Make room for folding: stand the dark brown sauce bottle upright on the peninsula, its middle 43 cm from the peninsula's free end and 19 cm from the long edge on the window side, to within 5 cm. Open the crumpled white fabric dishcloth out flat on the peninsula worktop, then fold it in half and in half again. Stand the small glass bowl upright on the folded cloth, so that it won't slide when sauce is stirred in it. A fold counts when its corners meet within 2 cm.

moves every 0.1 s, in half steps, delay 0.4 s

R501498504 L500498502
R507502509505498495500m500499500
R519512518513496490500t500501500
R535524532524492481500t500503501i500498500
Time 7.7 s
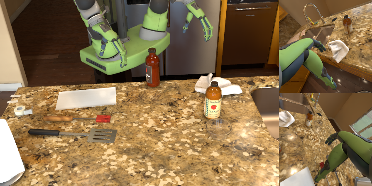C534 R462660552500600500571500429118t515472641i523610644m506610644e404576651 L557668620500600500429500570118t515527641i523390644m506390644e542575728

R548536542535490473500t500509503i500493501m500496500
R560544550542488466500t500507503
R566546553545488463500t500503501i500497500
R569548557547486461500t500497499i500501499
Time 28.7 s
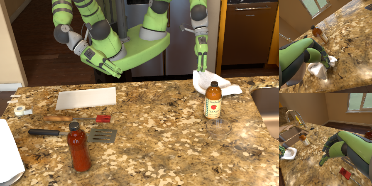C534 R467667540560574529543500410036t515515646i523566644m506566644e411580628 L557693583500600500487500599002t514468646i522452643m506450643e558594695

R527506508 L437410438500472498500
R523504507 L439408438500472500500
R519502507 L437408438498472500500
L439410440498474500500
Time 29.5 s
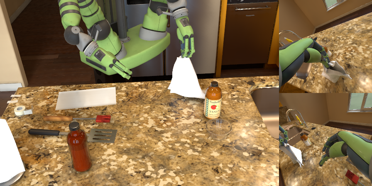C534 R477669541561574529543500410036t515515646i523566644m506566644e412580627 L535661560500600500454500589002t513468646i522453643m506450644e534596680

R501498504 L489482493
hold
hold
hold
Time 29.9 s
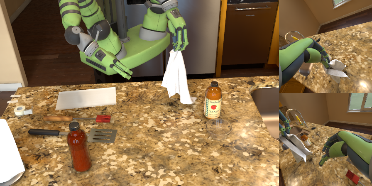C534 R477669541561574528543500410036t515515646i523566644m506566644e412580627 L527649551500600500443500582002t513468646i523453643m506450644e523606669

L501498504
hold
hold
R500500502
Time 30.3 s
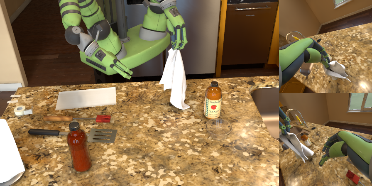C534 R477669541560574529543500410036t515515646i523566644m506566644e412580627 L526648550501600500443500582002t513468646i523453643m506450644e521609667

hold
hold
hold
hold
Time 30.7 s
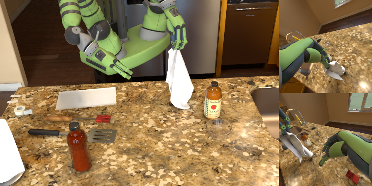C534 R477669541561574529543500410036t515515646i523566644m506566644e412580627 L526648550501600500443500582002t513468646i523453643m506450644e521609667

hold
hold
hold
hold
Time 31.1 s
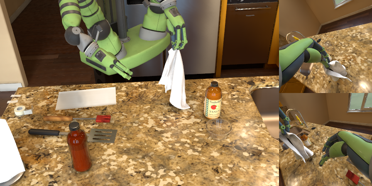C534 R477670541561574529543500410036t515515646i523566644m506566644e413580626 L526648550501600500443500582002t513468646i523453643m506450644e521609667

hold
hold
hold
hold
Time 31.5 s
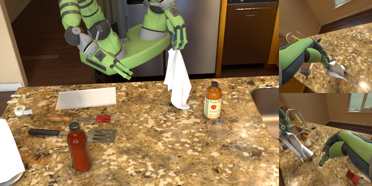C534 R477670541561574529543500410036t515515646i523566644m506566644e413580626 L526648550501600500443500582002t513468646i523453643m506450644e521609667

hold
hold
hold
hold
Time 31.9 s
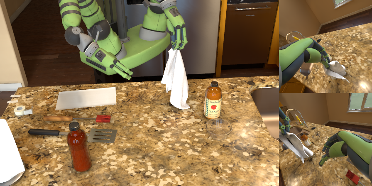C534 R477670541561574529543500410036t515515646i523566644m506566644e413580626 L526648550501600500443500582002t513468646i523453643m506450644e521609667

hold
hold
hold
hold
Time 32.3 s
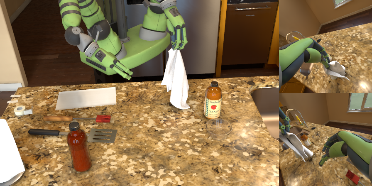C534 R477670541561574529543500410036t515515646i523566644m506566644e413580626 L526648550501600500443500582002t513468646i523453643m506450644e521609667

hold
hold
hold
hold
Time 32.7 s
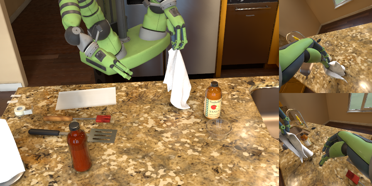C534 R477670541561574529543500410036t515515646i523566644m506566644e413580626 L526648550501600500443500582002t513468646i523453643m506450644e521609667

hold
hold
hold
hold
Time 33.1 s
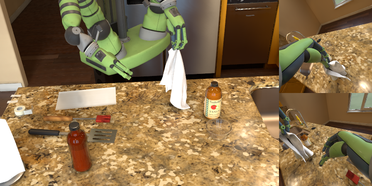C534 R477670541560574529543500410036t515515646i523566644m506566644e413580626 L526648550501600500443500582002t513468646i523453643m506450644e521609667

hold
hold
hold
hold
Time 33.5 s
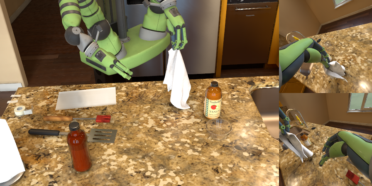C534 R477670541561574529543500410036t515515646i523566644m506566644e413580626 L526648550501600500443500582002t513468646i523453643m506450644e521609667

hold
hold
hold
hold
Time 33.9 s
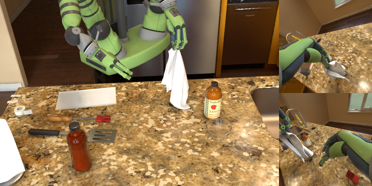C534 R477670541561574529543500410036t515515646i523566644m506566644e413580626 L526648550501600500443500582002t513468646i523453643m506450644e521609667

hold
hold
hold
R513506508500504500500
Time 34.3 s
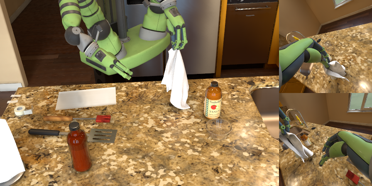C534 R477670541561574529543500410036t515515646i523566644m506566644e413580626 L526648550501600500443500582002t513468646i523453643m506450644e521609667

R530518512500508500500
R551532519500512500500t500504501i500498500m500499500
R566544521498516500500t500502500m500498500
R574550526498518500500t500504501
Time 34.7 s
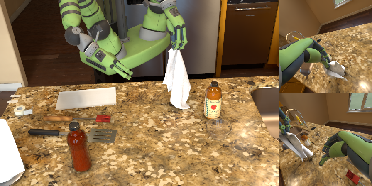C534 R477670541561574528543500410036t515515646i523566644m506566644e413580626 L526648550501600500443500582002t513468646i523453643m506450644e521609667

R579554527500520500500t500510500i499495498m500497499
R574552526500518500500t500501500i500499500m500499500
R572550524500518500500t500497499i500501501
R568548525500516500500t500495499i501501501
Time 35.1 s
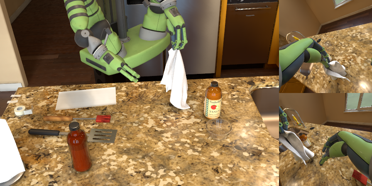C534 R486676543563574524536500407032t515518647i523565644m506565644e414580626 L526648550501600500443500582002t513468646i523453643m506450644e521609667

R566546525500516500500m500499500e548506471
R564544525500514500500e559504474
R562538524498512500500
R556532523498510500500
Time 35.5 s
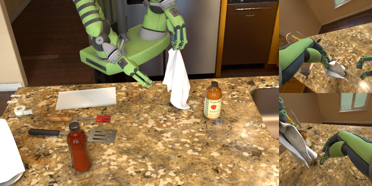C534 R499685547565574517525500403029t515520647i523564644m506563643e418581622 L526648550501600500443500582002t513468646i523453643m506450644e521609667

R547524522
R543520522
R540518523
R537514521
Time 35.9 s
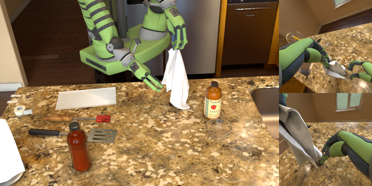C534 R512694551566574512517500401028t515520647i523563644m506562643e429582616 L526648550501600500443500582002t513468646i523453643m506450644e521609667

R531512520
R522506515
R512504511
hold
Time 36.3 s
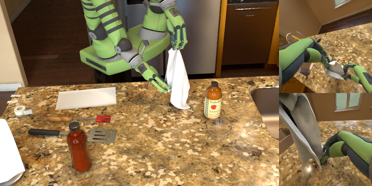C534 R518697554566574511516500401028t515520647i523563644m506562643e435582615 L526648550501600500443500582002t513468646i523453643m506450644e521609667

hold
hold
hold
hold
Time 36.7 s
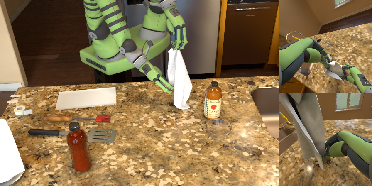C534 R522699556566574510516500401028t515520647i523563644m506562643e439583615 L526648550501600500443500582002t513468646i523453643m506450644e521609667

hold
hold
hold
R503498506
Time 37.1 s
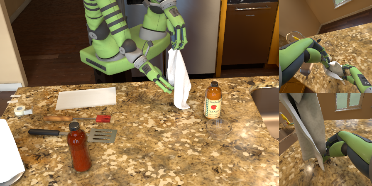C534 R522699556566574510516500401028t515520647i523563644m506562643e440583614 L526648550501600500443500582002t513468646i523453643m506450644e521609667

R505498509
R506498511
R504498512
hold
hold
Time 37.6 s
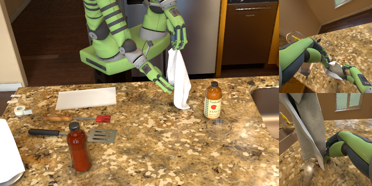C534 R522699556566574510516500401028t515520647i523563644m506562643e440583614 L526648550501600500443500582002t513468646i523453643m506450644e521609667

hold
Rt500503500i500498500m500498500
Rt500505500i500496500m500496500
Rt500505500i500496500m500496500
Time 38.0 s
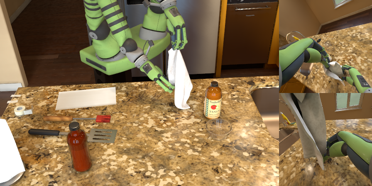C534 R523699557566574510516500401028t515520647i523563644m506562643e440583615 L526648550501600500443500582002t513468646i523453643m506450644e521609667

Rt500505500i500496500m500495500
Rt500505499i500496500m500495500
Rt500505499i500496500m500495500
Rt500505499i500495500m500495500
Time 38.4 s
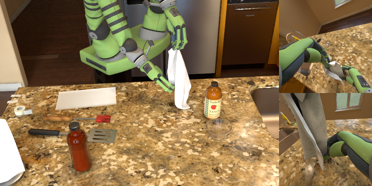C534 R523699557566574510516500401024t515522647i523561644m506561643e440582615 L526648550501600500443500582002t513468646i523453643m506450644e521609667

Rt500505499i500495500m500495500
Rt499505499i500495500m500495500
Rt499505499i500495500m500495500
Rt499500500i500494500m500494500
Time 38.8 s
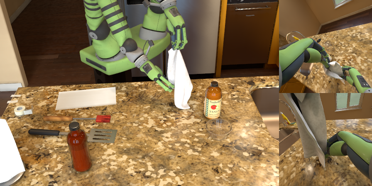C534 R523699557566574510516500401011t515530646i523556644m506554643e440582615 L526648550501600500443500582002t513468646i523453643m506450644e521609667

Ri499494500m500499500
Ri499493499
Rt500501500i499492499
Rt500503500i499496498m499497499
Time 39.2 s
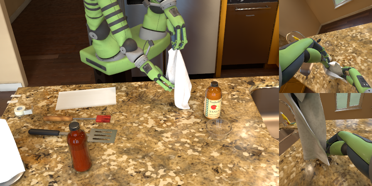C534 R523699557566574510516500401002t515534646i524551644m506550644e440582615 L526648550501600500443500582002t513468646i523453643m506450644e521609667

Rt501509500i498494497m499495498
Rt501516499i497492495m500493497
Rt501517499i497490495m500494497
hold
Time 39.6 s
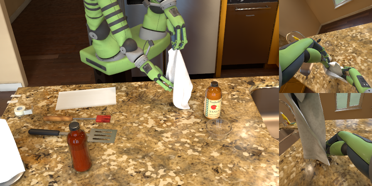C534 R523699557566574510516500401003t515531646i524547645m507550645e440582615 L526648550501600500443500582002t513468646i523453643m506450644e521609667

hold
hold
hold
hold
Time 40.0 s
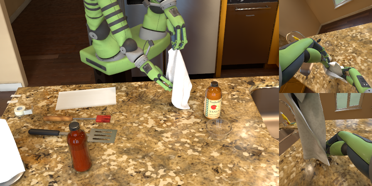C534 R523699557566574510516500401000t515532646i524547645m506548644e440582615 L526648550501600500443500582002t513468646i523453643m506450644e521609667

hold
R507492489495492505500 L503496506
R511486474487484508500 L507494509
R518478453478474513500 L514490514500502500500
R522474440472468516500 L520490515500504500500
R527470430468462519500 L523488517
R526468428466460519500e499520464 L523488519500504502500
R526462428468462519500e491522463 L521490517500504502500
R525454432468464517500e485522464 L519492518500504500500
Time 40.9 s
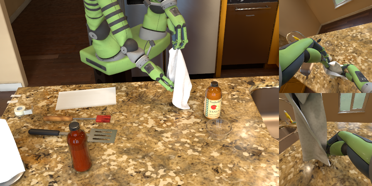C534 R524698553562577511524494403000t515532646i523547645m506548644e440583614 L527648551501600500443500582002t513468646i523453643m506450644e522608668

R523448436472468516500e494518473 L516496516500504500500
R522444438474470514500e514510484 L516498516500504500500
R522440440474470514500e531506494 L516498516498504500500
R526434440472468516500e542508494 L518502516500504500500
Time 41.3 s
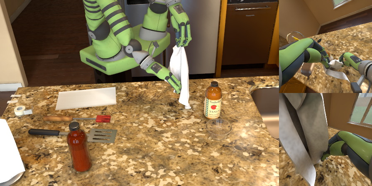C534 R528693541551586508547481414000t515532646i523547645m506548644e440586609 L531646553500600500445500583002t513468646i523453643m506450644e525604671

R527424434470464518500e545512492 L518502516500504500500
R527418434467462521500 L521504517500504500500
R528418442465460521500 L521506517500504500500
R531420459465460521500 L523508519500504500500
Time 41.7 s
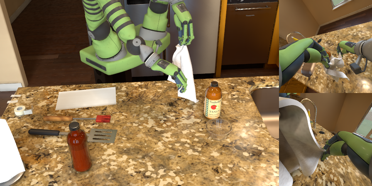C534 R532684529542591503564473428000t515532646i523547645m506548644e441588605 L534646555500600500447500585002t513468646i523453643m506450644e528601674

R531424475464458519500 L523514519500504500500
R531426488466460519500 L523516519500504500500
R529430492466460519500 L521516517500504500500
R526438496470466518500 L518514516500504500500
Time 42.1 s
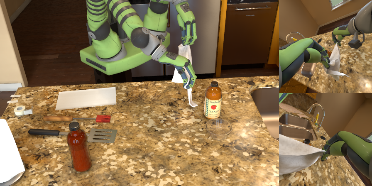C534 R536671516531595493581470450000t515532646i523547645m506548644e449590604 L538647558500600500449500586002t513468646i523453643m506450644e531599677

R520450497476472514500 L516512514500504500500
R514466500485482508500 L512506511
R506480501493490505500
L501500506
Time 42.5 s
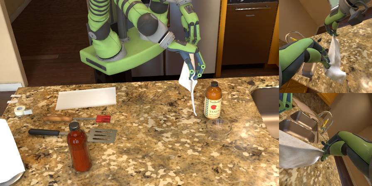C534 R541659512523595480594473478000t515532646i523547645m506548644e454591604 L542650560500600500451500587002t513468646i523453643m506450644e534597680

hold
hold
hold
hold
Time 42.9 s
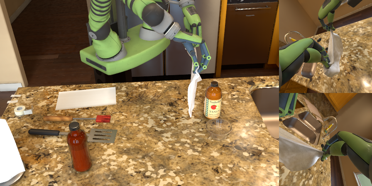C534 R544652511520594472597478494000t515532646i523547645m506548644e457592604 L544652561500600500453500588001t513468646i523453643m506449644e535596681

hold
hold
hold
hold
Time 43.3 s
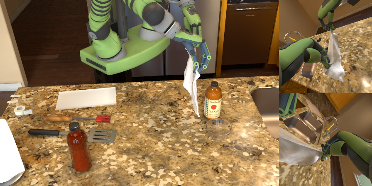C534 R544652511520594472597478495000t515532646i523547645m506548644e457592604 L544652561500600500453500588001t513468646i523453643m506449644e536596681

hold
hold
hold
hold
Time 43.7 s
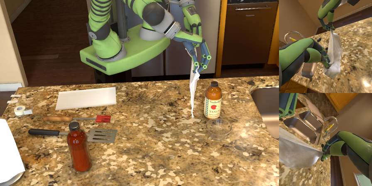C534 R544652511520594472597478495000t515532646i523547645m506548644e457592604 L544652561500600500453500588001t513468646i523453643m506449644e536596681

hold
hold
hold
hold
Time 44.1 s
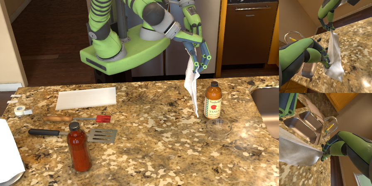C534 R544652511520594472597478495000t515532646i523547645m506548644e457592604 L544652561500600500453500588001t513468646i523453643m506449644e536596681

hold
hold
hold
hold
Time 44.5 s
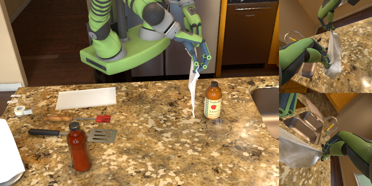C534 R544652511520594472597478495000t515532646i523547645m506548644e457592604 L544652561500600500453500588001t513468646i523453643m506449644e536596681

hold
hold
hold
hold
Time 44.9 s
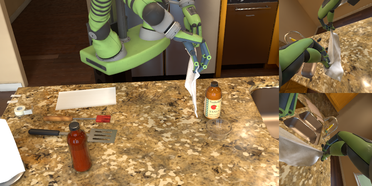C534 R544652511520594472597478495000t515532646i523547645m506548644e457592604 L544652561500600500453500588001t513468646i523453643m506449644e536596681

hold
hold
hold
hold
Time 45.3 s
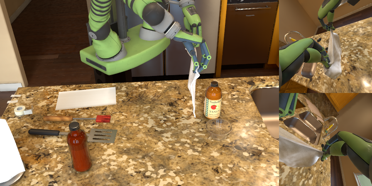C534 R544652511520594472597478495000t515532646i523547645m506548644e457592604 L544652561500600500453500588001t513468646i523453643m506449644e536596681

hold
hold
hold
hold
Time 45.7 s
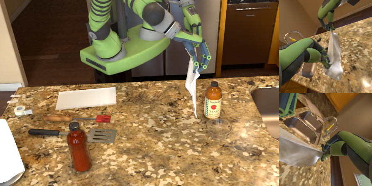C534 R544652511520594472597478495000t515532646i523547645m506548644e457592604 L544652561500600500453500588001t513468646i523453643m506449644e536596681

hold
hold
hold
hold
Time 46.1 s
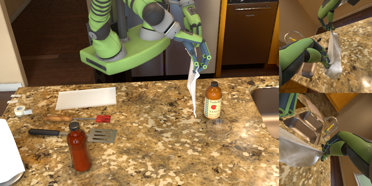C534 R544652511520594472597478495000t515532646i523547645m506548644e457592604 L544652561500600500453500588001t513468646i523453643m506449644e536596681

hold
hold
hold
hold
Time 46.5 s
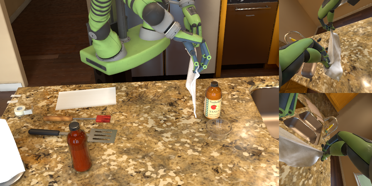C534 R544652511520594472597478495000t515532646i523547645m506548644e457592604 L544652561500600500453500588001t513468646i523453643m506449644e536596681

hold
hold
hold
hold
